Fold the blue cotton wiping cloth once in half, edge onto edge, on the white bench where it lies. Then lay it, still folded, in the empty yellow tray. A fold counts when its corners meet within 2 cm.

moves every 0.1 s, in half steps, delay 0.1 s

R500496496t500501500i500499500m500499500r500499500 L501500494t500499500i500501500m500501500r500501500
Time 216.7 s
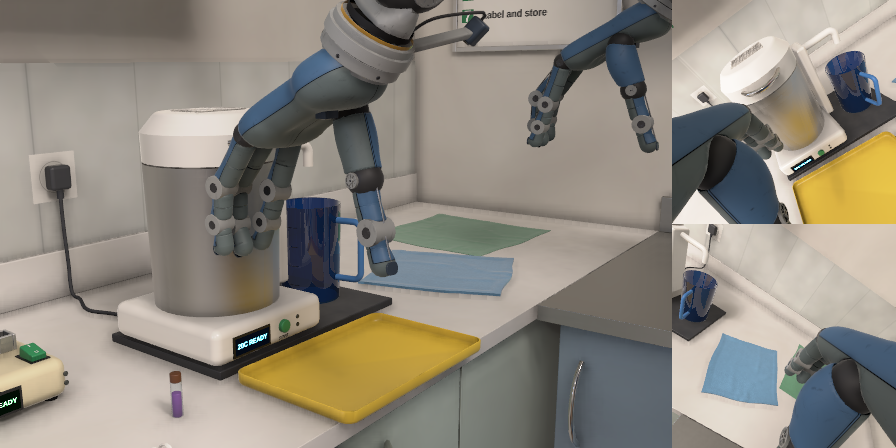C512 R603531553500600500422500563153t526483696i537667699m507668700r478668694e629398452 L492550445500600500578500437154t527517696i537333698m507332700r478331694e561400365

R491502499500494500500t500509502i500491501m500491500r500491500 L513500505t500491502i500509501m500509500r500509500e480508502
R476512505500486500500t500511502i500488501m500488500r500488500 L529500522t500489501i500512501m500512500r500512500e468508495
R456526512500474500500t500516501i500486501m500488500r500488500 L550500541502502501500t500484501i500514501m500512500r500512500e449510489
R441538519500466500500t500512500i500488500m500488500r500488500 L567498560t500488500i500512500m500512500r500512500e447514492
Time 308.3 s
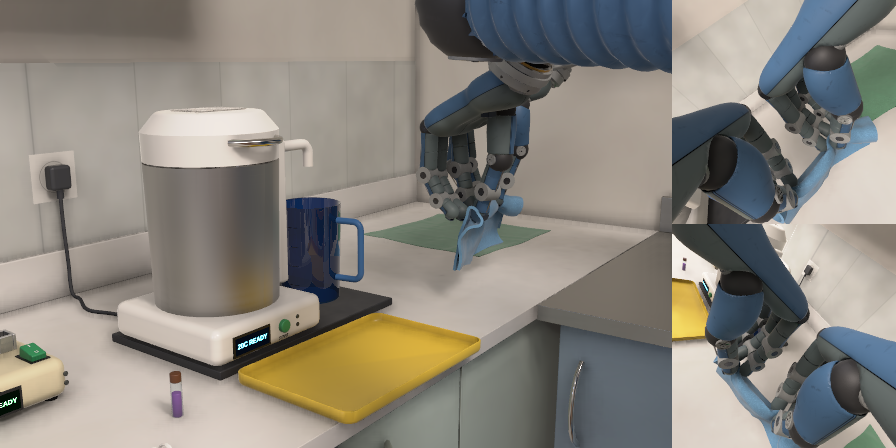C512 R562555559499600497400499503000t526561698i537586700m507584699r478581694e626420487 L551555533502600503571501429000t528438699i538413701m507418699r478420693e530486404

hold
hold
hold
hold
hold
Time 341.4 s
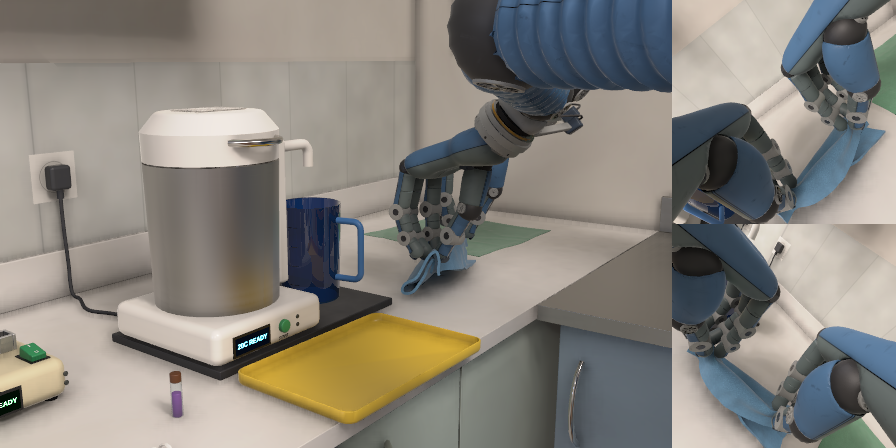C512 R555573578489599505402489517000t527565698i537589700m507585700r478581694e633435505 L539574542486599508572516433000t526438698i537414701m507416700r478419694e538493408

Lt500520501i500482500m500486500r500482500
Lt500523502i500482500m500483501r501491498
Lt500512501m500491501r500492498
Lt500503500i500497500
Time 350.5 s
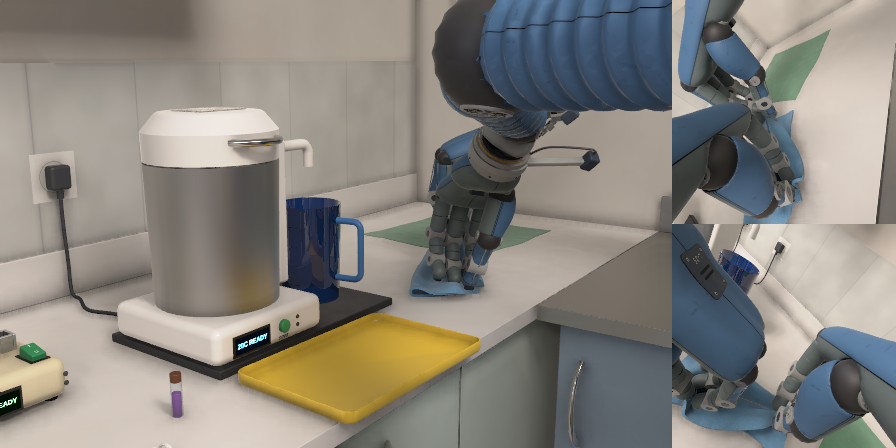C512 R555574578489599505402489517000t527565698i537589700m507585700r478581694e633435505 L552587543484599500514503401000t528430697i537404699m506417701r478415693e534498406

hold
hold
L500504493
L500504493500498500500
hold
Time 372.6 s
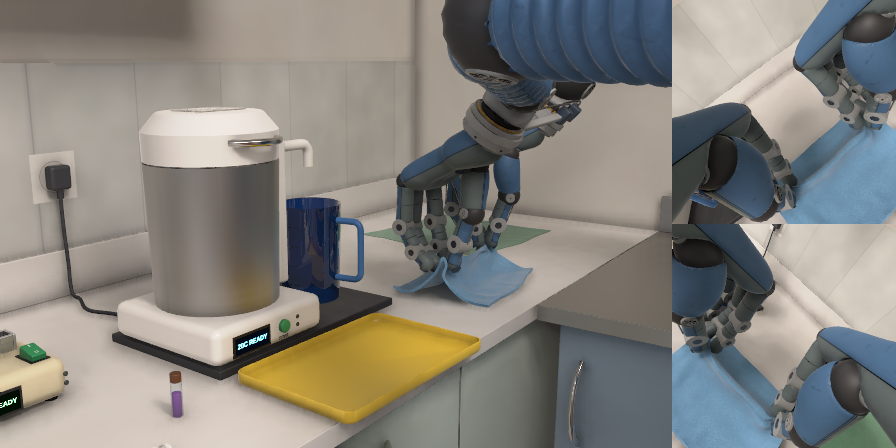C512 R563577575500600500403500526000t526557699i537579699m507581699r478581694e630434501 L542577537500600500573500432000t526438699i538413701m507415700r478420693e536491407

hold
L501494494
hold
L501494494
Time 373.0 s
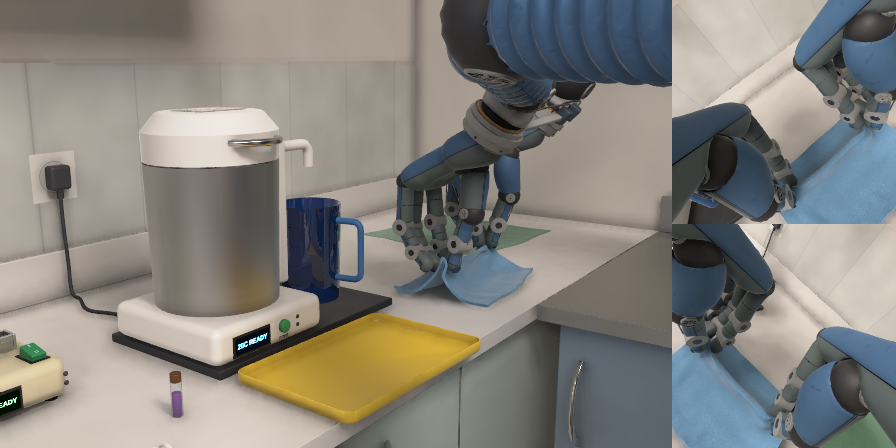C512 R563577575500600500403500526000t526557699i537579699m507581699r478581694e630433501 L542577537499600500573500432000t526438699i538413701m507416700r478420693e536491407

hold
R502496497
hold
hold
hold
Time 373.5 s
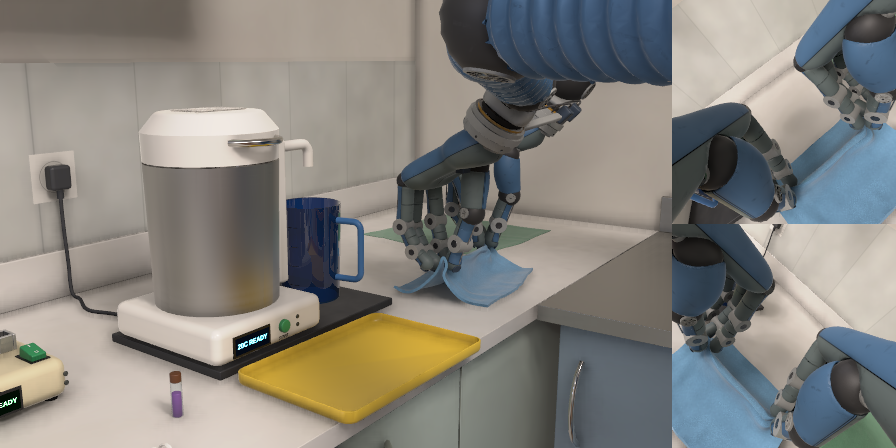C512 R563577575500600500403500526000t526557699i537579699m507581699r478581694e630433501 L542577537499600500573500432000t526438699i538413701m507416700r478420693e536490407

hold
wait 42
R497476498502500504500e497502512 L498478496502500504500
R490454501505500507500 L494456499505500507500
R480430507510500515500 L485432505508500514500
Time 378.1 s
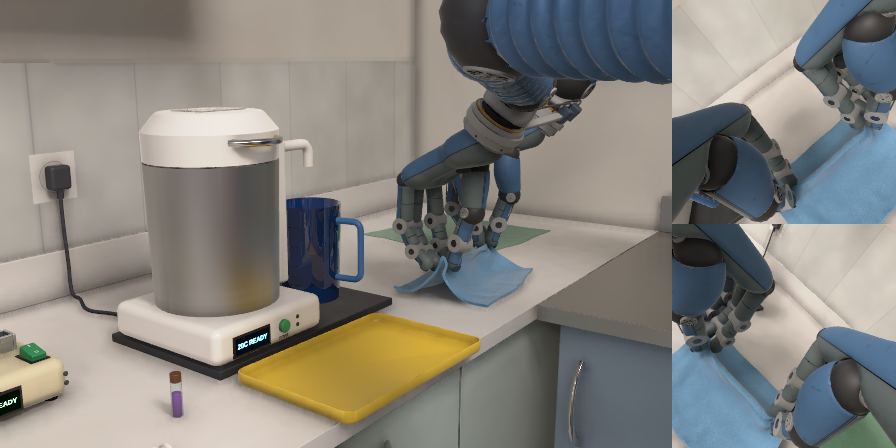C512 R562575575498600501403498526000t526557699i537579699m507581699r478581694e632431501 L541575538498600501573502432000t526438699i538413701m507415700r478420693e535488407

R470422512512500519500 L478422510510500519500
R457426519513500521500 L461426519512500523500e522482510
R444434528512500523500 L447434527512500523500
R431454534510500522500e511536532 L431454534511500520500
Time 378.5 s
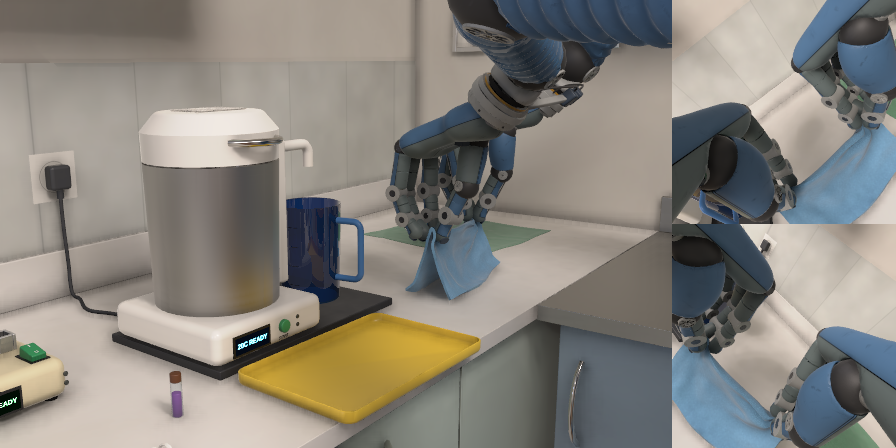C512 R557564578489599507404488526000t526557699i537579699m507581699r478581694e639427502 L537564540488599507572514432000t526437699i538413701m507415700r478420693e536482407

R427472538510500519500e495552536 L425472537511500518500
R431486534509500517500e484558535 L431486534510502515500
R444492528508500514500e484556532 L445492526509502512500
R466492515e488544525 L467494513
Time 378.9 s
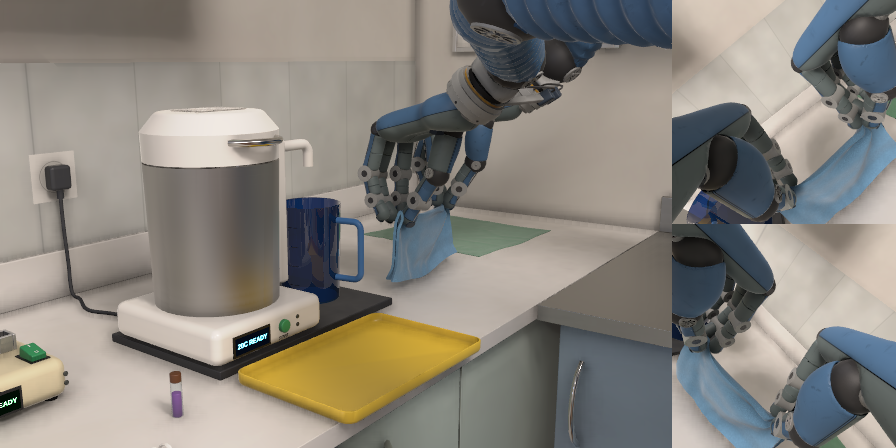C512 R543560586479597512406476525000t526558699i537579699m507581699r478581694e640432507 L523560548478597511570524433000t526437699i538413701m507415700r478420693e539483408

R485494505 L485494503504500505500
hold
hold
hold
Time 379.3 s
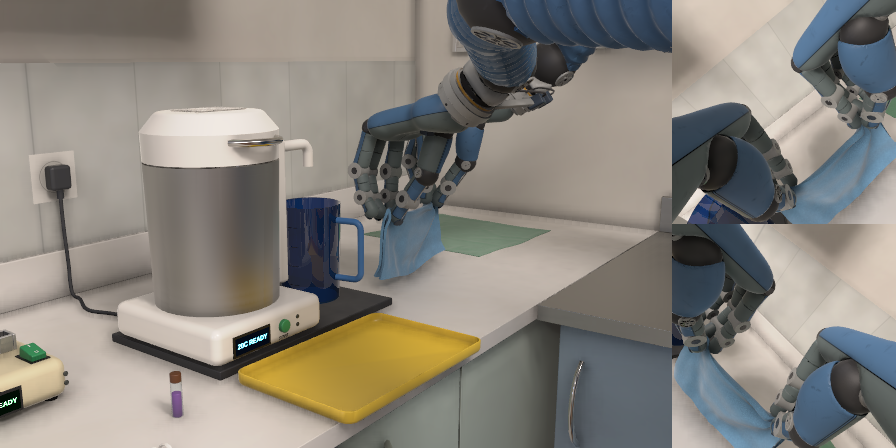C512 R541559587477596513407474524000t526558699i537579699m507581699r478581694e641433508 L521559549476596513570526433000t526437699i538413701m507415700r478420693e539483408

L500498496502500501500
L500498496
hold
hold
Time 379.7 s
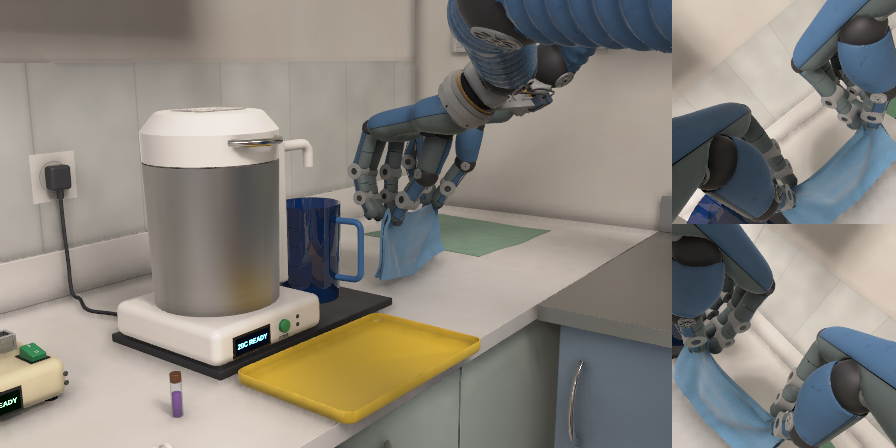C512 R541560587476596514407474524000t526558699i537579699m507581699r478581694e641433508 L521559549475596513569527433000t526437699i538413701m507415700r478420693e539483408

hold
hold
hold
hold
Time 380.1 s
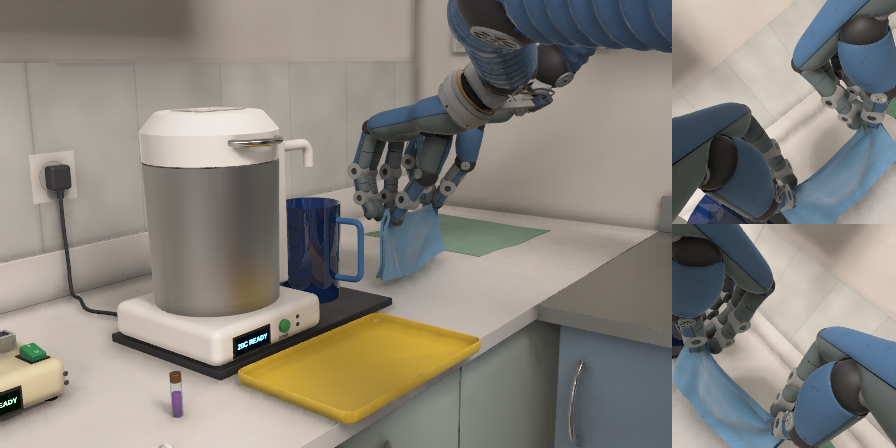C512 R541559587476596514407474524000t526558699i537579699m507581699r478581694e641433508 L521559549475596513569527433000t526437699i538413701m507415700r478420693e539483408

hold
hold
hold
hold
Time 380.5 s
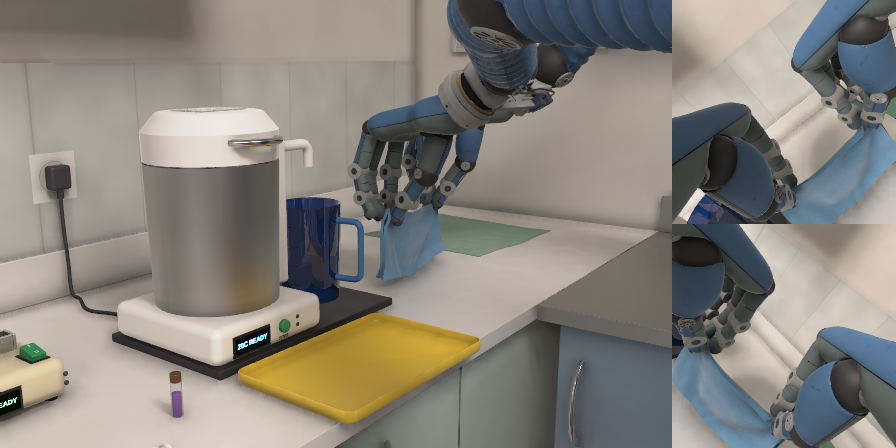C512 R541559587476596514407474524000t526558699i537579699m507581699r478581694e641433508 L521559549475596513569527433000t526437699i538413701m507415700r478420693e539483408

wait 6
R486500504502498501500 L487500502500498500500
R471506511 L474506508
R464520514501496503500 L471520511502496501500e536562521
R473532510e465554517 L480532507e528586516
R506538494e492548525 L511540490e512582507
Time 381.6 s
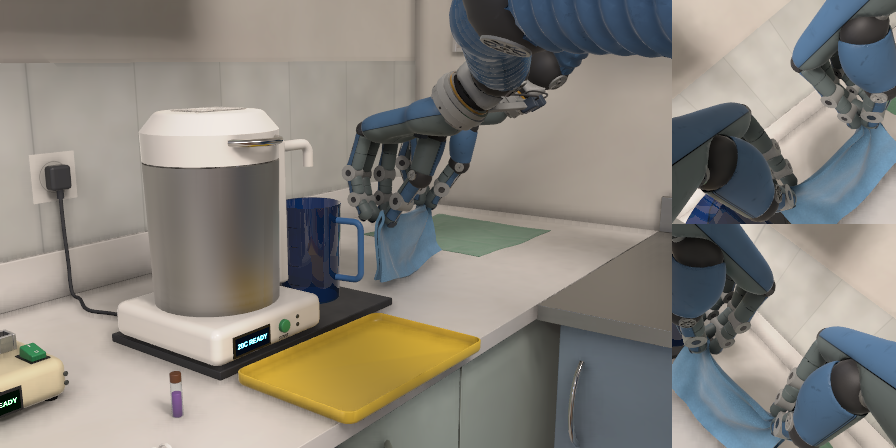C512 R537562589476596513406473523000t526558699i537579699m507581699r478581694e636439510 L517561551475596513571527434000t526437699i538413701m507415700r478420693e541489410

R539538477502498501500 L539544472502498501500e500562500
R566540462 L565544459e497542501
R575540458500500500500 L574544457500500500500e503530502
R572546461498500496500 L573550459498500496500e508534502
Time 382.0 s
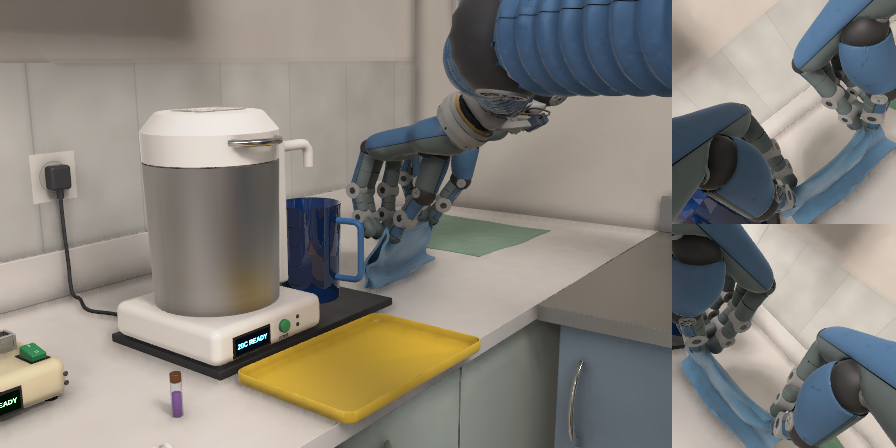C512 R542569586476596514406473522000t526558699i537579699m507581699r478581694e645439513 L523569548475596514571528436000t526437699i538413701m507415700r478420693e537495408

R565554464494500494500 L565556464495500493500
R560560465493500492500 L560560465492500490500
R557560466493500492500 L554558467492500490500
R549550471495500493500 L552548470493500492500
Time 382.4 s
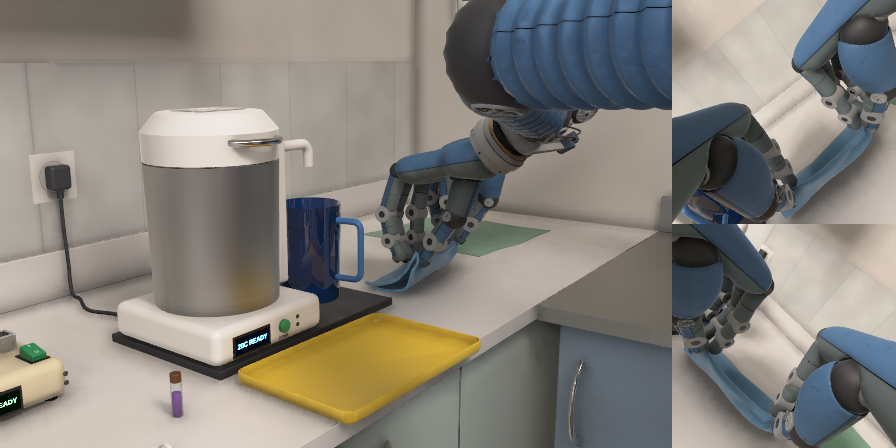C512 R553578580478597512406476523000t526558699i537579699m507581699r478580694e651441516 L534578542477597512572525435000t526437699i538413701m507415700r478420693e537499408

R543540474497500494500 L544538472495500493500
R527522481 L527522481
hold
R504500493
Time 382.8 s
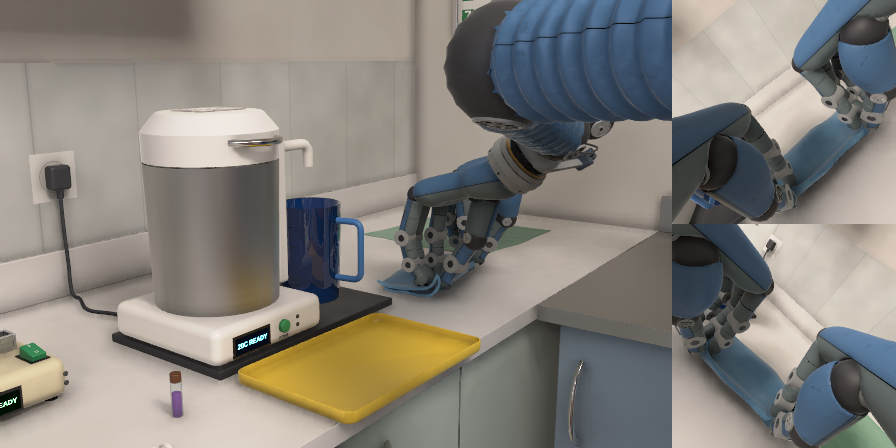C512 R560585577481598510405479523000t526558699i537579699m507581699r478580694e654442518 L541585539481598510573521435000t526437699i538413701m507415700r478420693e537501408

hold
R502498497 L502496497
hold
hold
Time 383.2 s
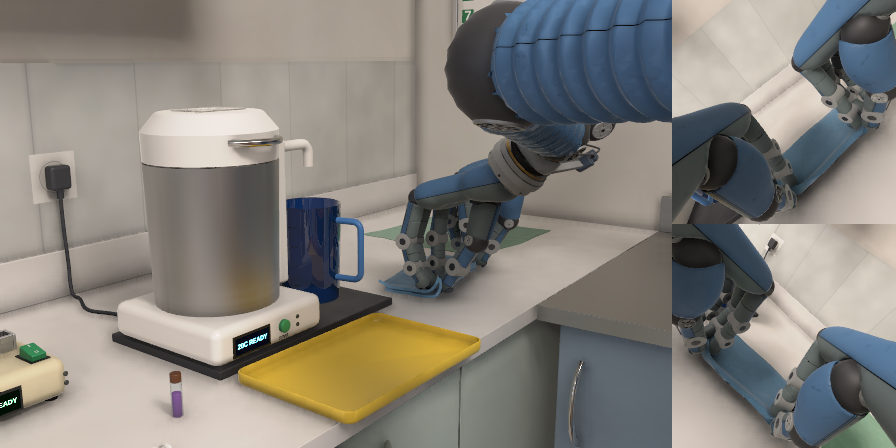C512 R560585577482598510405480523000t526558699i537579699m507581699r478581694e653442518 L541585539481598510573520434000t526437699i538413701m507415700r478420693e537501408

hold
R500498496 L502498497
hold
hold
hold
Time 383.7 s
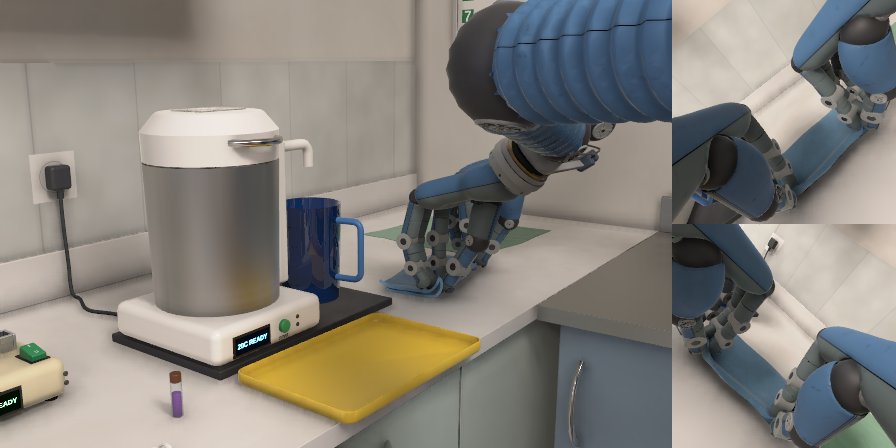C512 R560586577482598510405480523000t526558699i537579699m507581699r478581694e653442518 L541586539481598510573520434000t526437699i538413701m507415700r478420693e537501408

R502496497
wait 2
R512488491 L512486491e513510505
R526478483 L525476485e510504503
R542472476 L542472476e506500501
R552474470e526482495 L549474471500502500500
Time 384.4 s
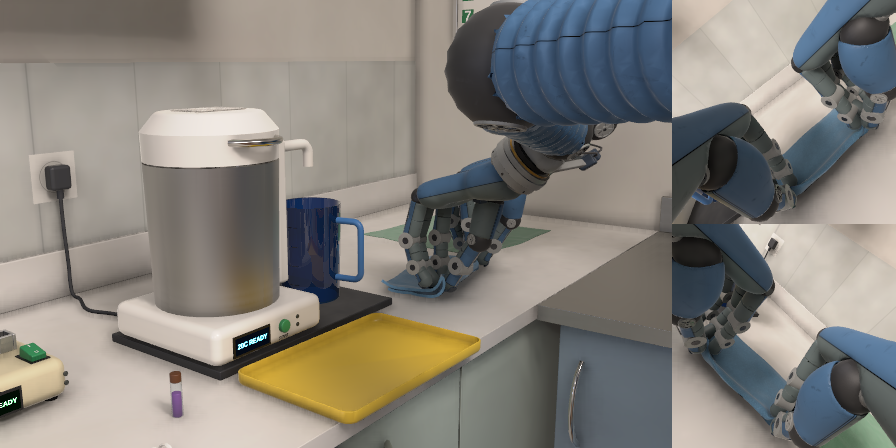C512 R561585576482598510405480523000t526558699i537579699m507581699r478581694e655441517 L542584538482598510573520434000t526437699i538413701m507415700r478420693e537501408

R559482467500502500500 L555484469
R560492468 L555492469
R559502467498502499500 L555502469498502499500
R559512467498502499500 L554510471497504501500
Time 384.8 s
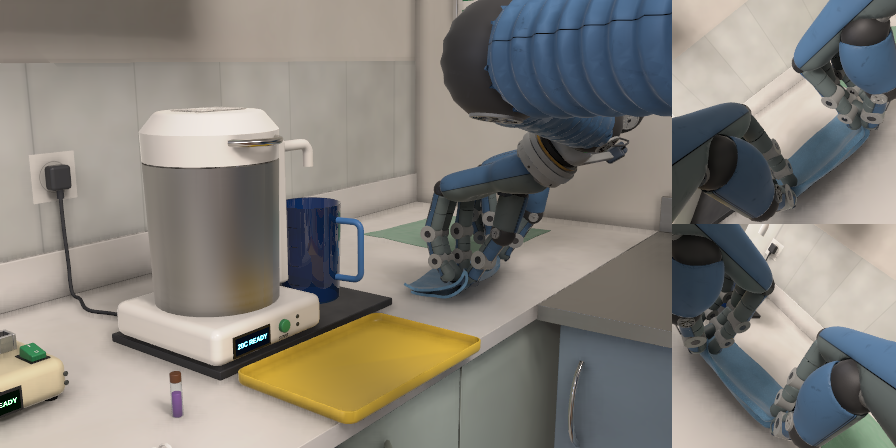C512 R572581571481598511405479524000t526558699i537579699m507581699r478581694e666435516 L552581533481598511572521434000t526437699i538413701m507415700r478420693e536499407

R553518468498504499500 L547516474e516518505
R545520471 L539518477498504499500
R528514479 L526514483
R514506487499500497500 L513506489498502499500
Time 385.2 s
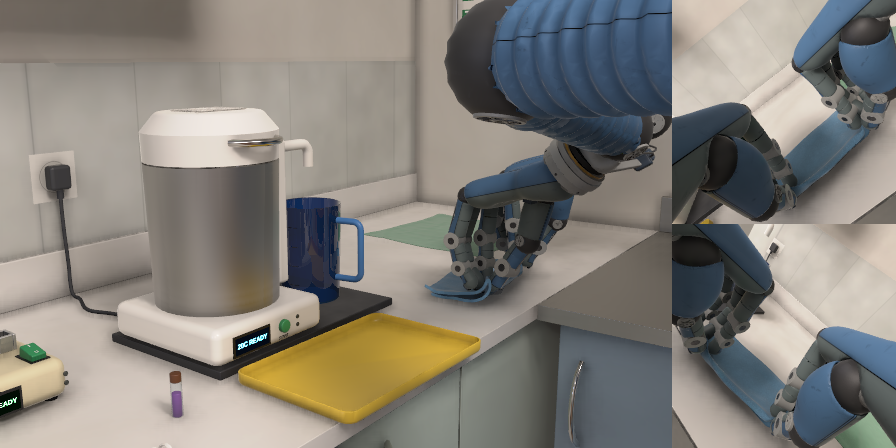C512 R579584568481598511406479526000t526558699i537579699m507581699r478580694e670435517 L559584530481598511571521433000t526437699i538413701m507415700r478420693e536500407

hold
R501498494
hold
hold
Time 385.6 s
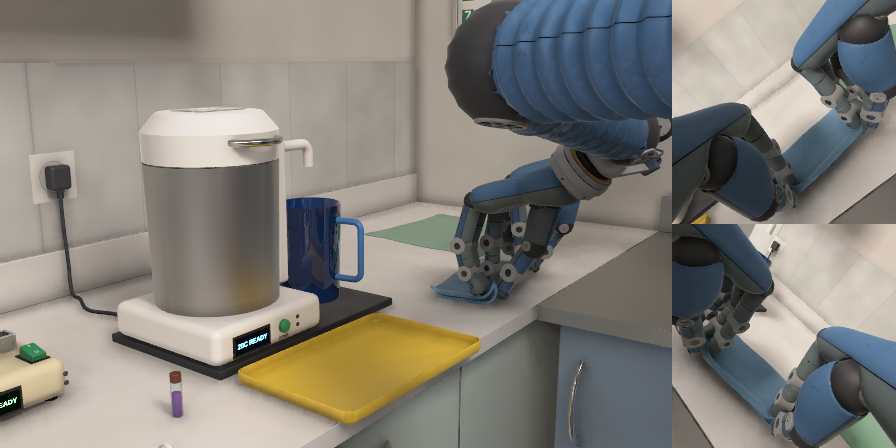C512 R581585567482598511406480526000t526558699i537579699m507581699r478581694e670434517 L561585529481598510570520432000t526437699i538413701m507415700r478420693e537501408

hold
R500496496t503524492i499492497m500498498r499503500 Lt502479492i498515494m500505497r499497501
Rt502507496i500508500m500511500r499515501 Lt501497496i499496499m500492499r499485501
Rt501487499i500522502m500528503r500522500 Lt501517499i499482499m500482500r500478501
Rt501479500i500527501m500523501r500527500 Lt501522500i500477499m500474501r501473500
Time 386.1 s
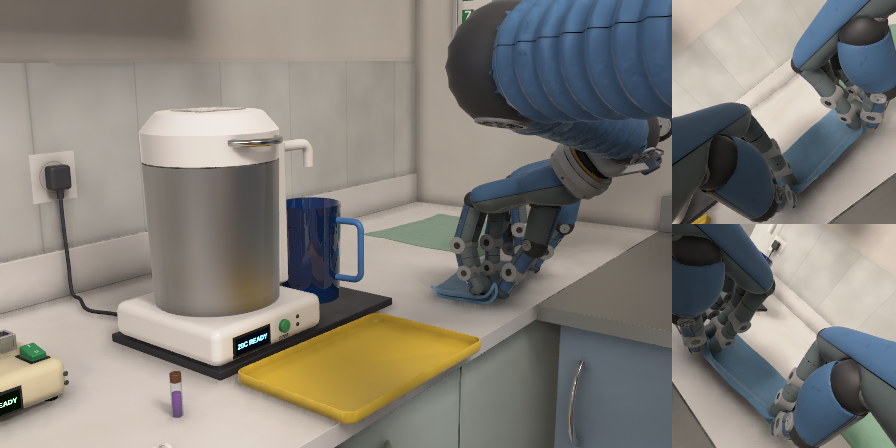C512 R581585566482598510406480526000t526560697i537584701m507587699r478589694e670434517 L561585529482598510570520432000t526437697i537411701m507412698r477411694e537501408

Rt501474501i500524499m500515499r501517499 Lt501527502i500479499m500480501r501483499
Rt500487501i500516499m500509499r500511500 Lt500514500m500489500r500489499
Rt500497500i500506499m500506500 Lt500505500i500497500
hold
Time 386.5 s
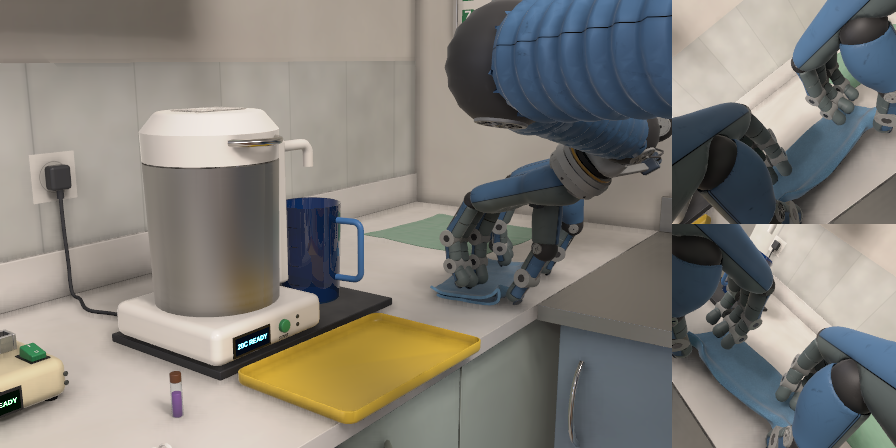C512 R581585566482598510406480526048t527537698i537612700m507609699r478611694e670434517 L561585529482598510570520432049t527463698i537388699m507388699r478389693e537501408

hold
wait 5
R501490494 L500490496
R503476495 L503476495
R499466495498500496500 L499468497498500496500
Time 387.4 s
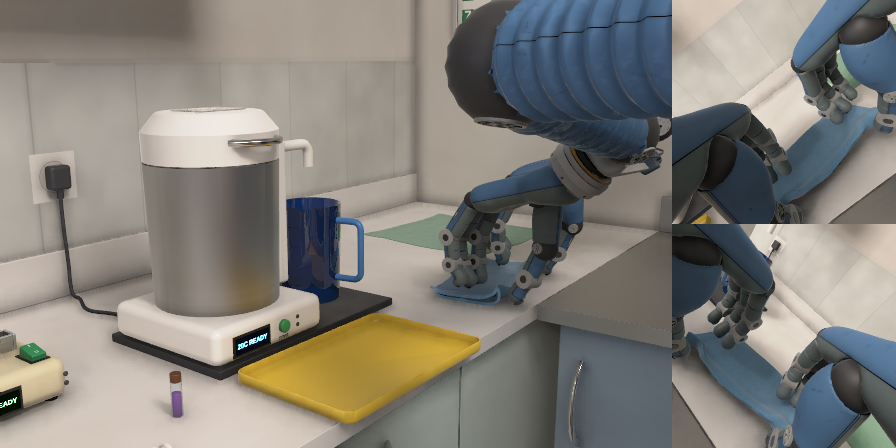C512 R581585566482598510406480526048t527538698i537612700m507612699r478612694e670434516 L561584529482598510570520432048t527462698i537388700m507388699r478388693e536500407

R492466498495498493500 L493466500496498491500
R484472504494498487500 L484474504494498487500
R481480510493498484500e422494482 L477478507493498484500
R478484510491500483500e395492474 L476482509491498483500
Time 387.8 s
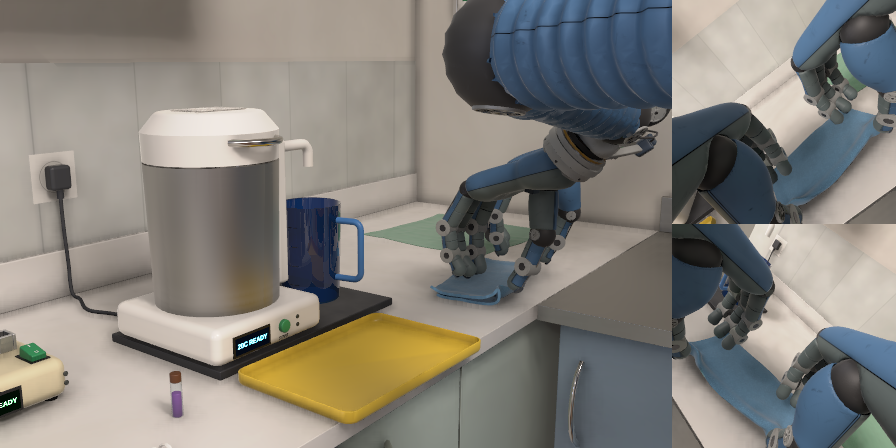C512 R580580567488599507404486525048t527538698i537612700m507612699r478612694e667430514 L560580530487599507572514432048t527462698i537388700m507388699r478388693e535498407

R478484510491500483500 L477482507491498483500
R479482508493500484500 L480482507493498484500
R483484506493498484500 L483484506495498485500
R486488504495498488500 L485488503497498489500
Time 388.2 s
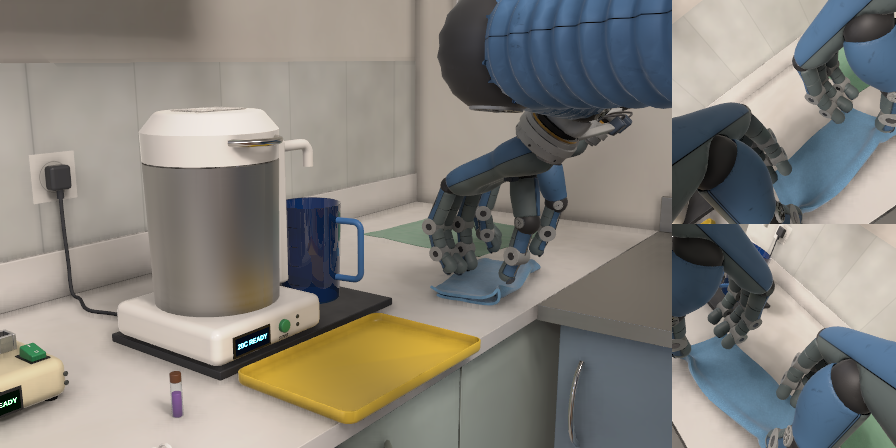C512 R577579569496600502403495525048t527538698i537612700m507612699r478612694e653428509 L557578531496600501573504432048t527462698i537388700m507388699r478387693e535497407

R493492500498500492500
hold
L502496497
hold
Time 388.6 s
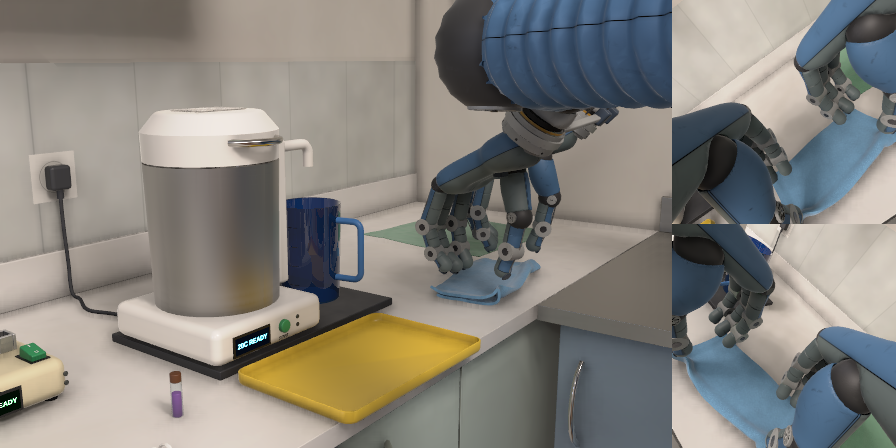C512 R576578569500600500403500525048t527538698i537612700m507612699r478612694e643427504 L555578532500600500574500433048t527462698i537388700m507388699r478387693e535497407

hold
hold
hold
L499496497
L499496497
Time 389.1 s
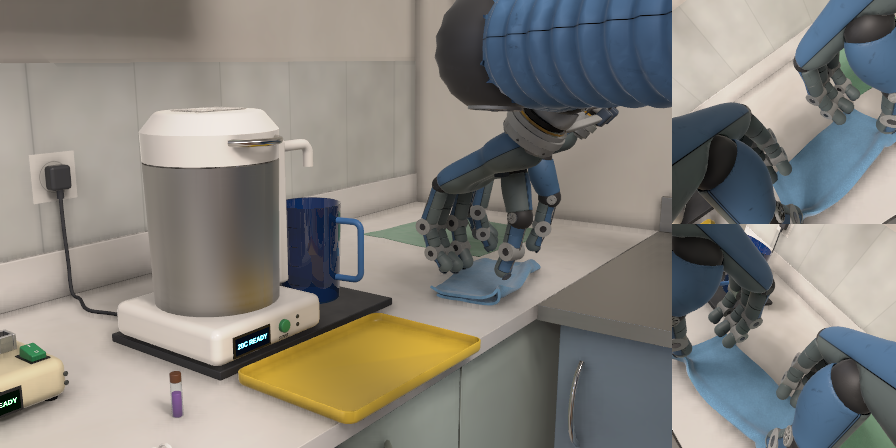C512 R576578569500600500403500525048t527538698i537612700m507612699r478612694e643427504 L555578532500600500574500433048t527462698i537388700m507388699r478387693e534497407

hold
hold
R503494490501498503500t500505500i500495500m500496500r500495500 L510500492501500505500t500495500i500505500m500504500r500504500
R506492485502496504500t500506500i500494500m500495500 L518504485504500509500t500494500m500510500r500510500e513514505
R511490481503494506500t500506500i500494500m500495500r500495500 L531508479506500513500i500505500m500505500r500505500e513516505
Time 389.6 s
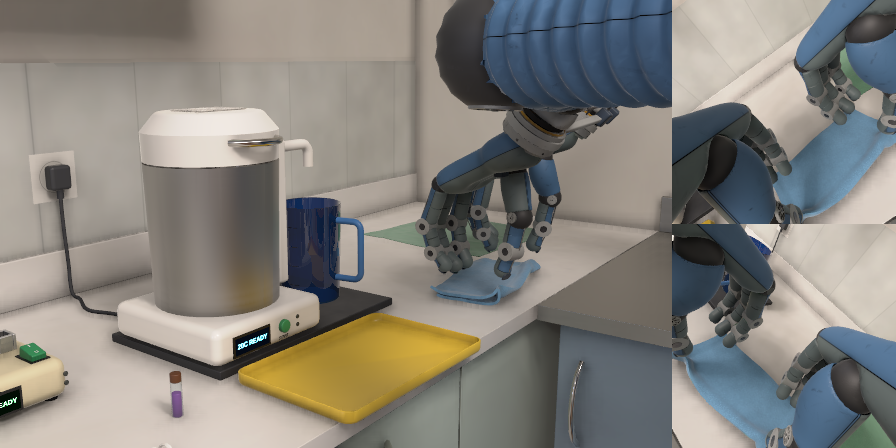C512 R576578569500600500403500525044t527540698i537610700m507610700r478610694e645427505 L555578532499600501574501433044t527460698i537391700m507390699r478389693e535497407

R513488478505492507500t500504500i500494500m500495500r500495500 L535512476508500514500t499496500i500506500m500505500r500505500
R516488472505490507500t500504500i500495500m500495500r500495500 L531520479508500514500t499497500i500505500m500503500r500502500
R518490464504488509500t500504500 L523530484506500513500t500497500r500503500
R520490465506490510500t500505499i500496499m500499500 L516534488503500511500t500499500m500501500
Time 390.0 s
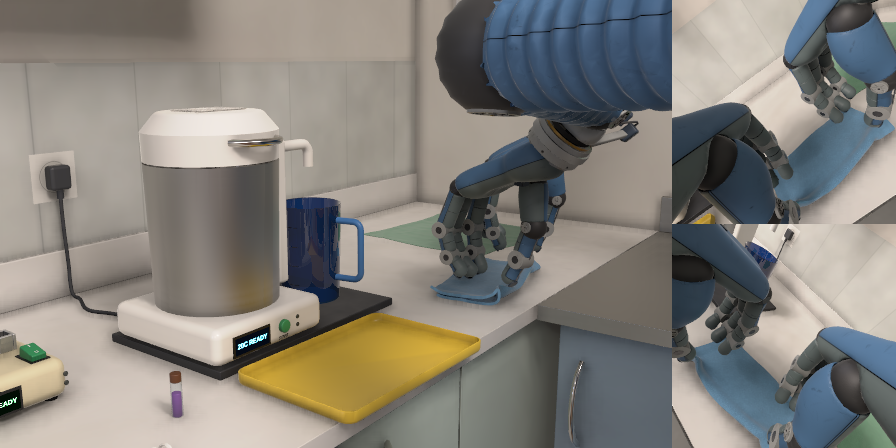C512 R578576566496600503402495520031t527546698i537602700m507603700r478604694e654425507 L560580529490599506573511433032t526455698i537397700m507397699r478396694e535499407

R520494465504490509500t500501500i501500500m500499500 L510534492502500508500t501493499i500505499m500502500
R512494475 L506522494t500499500i500502500m500501500
Ri500501500 L500510496t500494498i500504499m500502499
Lt499501500i500497500m500499500
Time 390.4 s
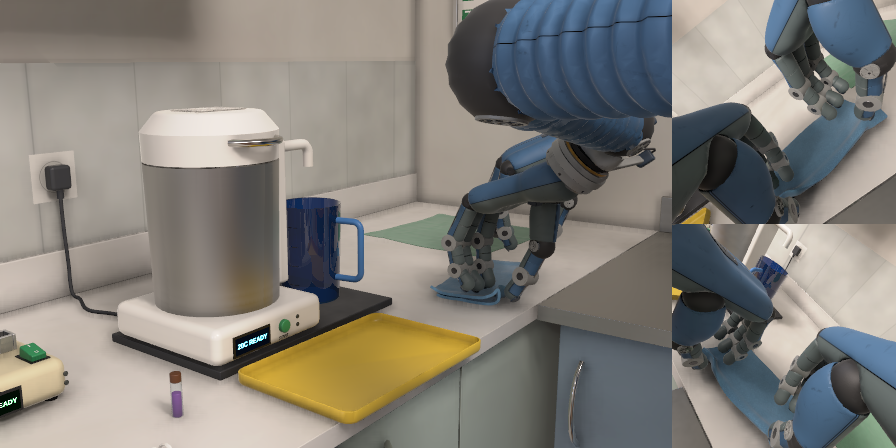C512 R580576562491599506402490515028t527548698i537601700m507602700r478603694e664425509 L562586528486599508573516433025t527451697i537401699m507399699r478397693e537500408

hold
hold
R502496497 Lt500502501
hold
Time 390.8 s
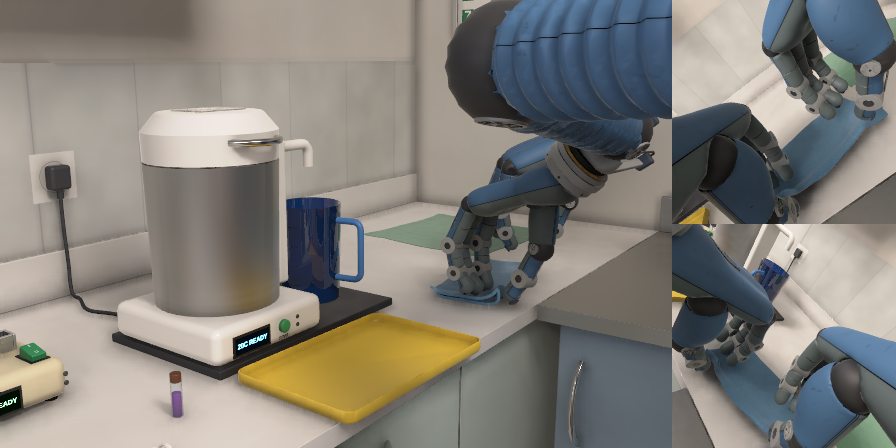C512 R580576561491599505402490514028t527548698i537601699m507602699r478603694e664425509 L561586528486599507573516433027t526451697i537398699m507398699r478397693e537501408

hold
L502496497
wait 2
L502496497t500495500i500504500m500505500r500505500
hold
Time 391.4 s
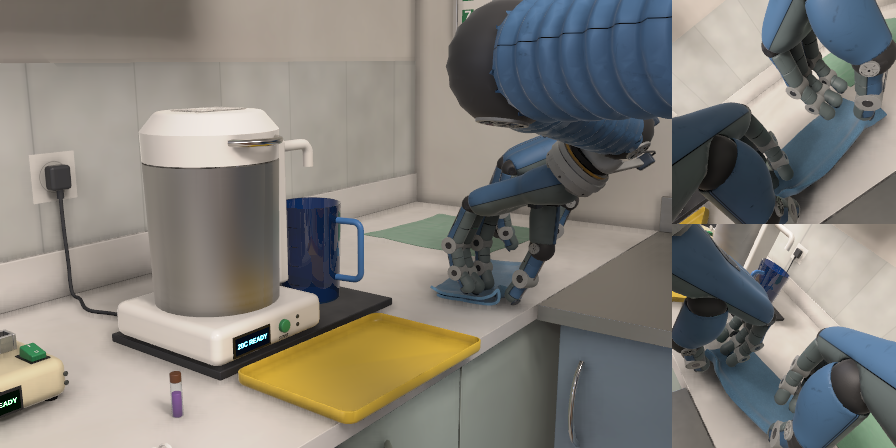C512 R580576561491599505402490514028t527548698i537601699m507602699r478603694e664425509 L562586528486599507573515433028t526452698i537398699m507398699r478397693e537500408

Lt500495500m500505500r500505500
L500496496t500495500i500504500m500505500r500505500
Lt500496500i500504500m500505500r500505500
Lt500496500m500505500r500505500
